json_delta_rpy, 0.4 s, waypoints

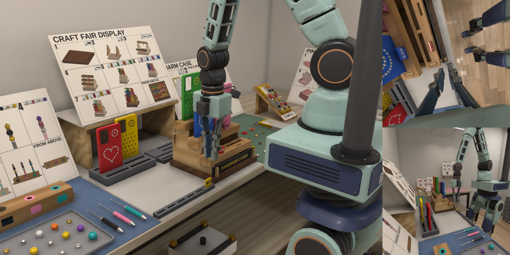R 363 29 108, 1 -2 -100, -100 -1 -1, 14. Base. Camera -320 854 575, 64 -69 -34, -73 -68 0

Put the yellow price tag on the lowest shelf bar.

{"arm": {"position": {"x": -11.2, "y": 26.2, "z": -40.9}, "rotation": {"roll": 0.2, "pitch": 0.0, "yaw": 0.0}}, "base": {"forward": -0.1, "left": -0.2, "turn_left": 0.0}}
